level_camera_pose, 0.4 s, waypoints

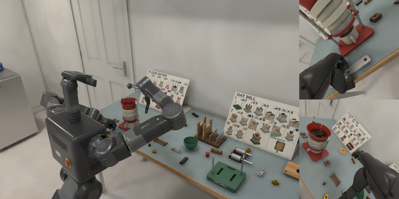R -38 719 1298, -2 100 -1, 34 1 94, 96, tips 13 -27 114, 21 122 114, 4 122 115, -13 123 111, -29 119 91. L -338 995 1454, 1 100 0, -69 0 -72, 10, tips 17 -28 106, 18 -63 108, 6 -44 65, -9 -41 57, -21 -41 53. Base. Camera 991, -3 46 89, 100 6 0
R490680575498600499534501594096t500500500i500500500m500500500r500500500l500500500 L416749613501600500431500428010t500500500i500500500m500500500r500500500l500500500 B500500500

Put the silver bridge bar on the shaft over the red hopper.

Rt502499499i500500499 L416745614500600500431500427000t500493496i503513494m500499498r499499499l500500499
